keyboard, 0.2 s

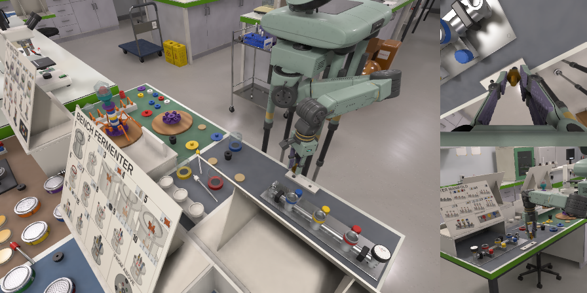R 272 662 627, 0 100 0, -25 0 97, 24. Base. Camera 729, -1 66 75, 100 2 0

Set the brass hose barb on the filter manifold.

> a15 r25 s14 x8
